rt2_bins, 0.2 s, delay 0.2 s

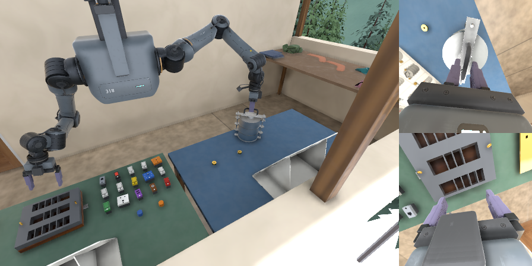R 249 -427 150, 17 -18 -97, -1 -98 18, 94. L 116 685 216, 1 1 -100, -82 57 0, 26. Base. Camera 1008 37 835, -76 26 -60, 34 94 -3

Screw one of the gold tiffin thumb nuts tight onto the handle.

0 128 128 128 128 128 128 0 134 119 141 126 129 124 185 128 128 128
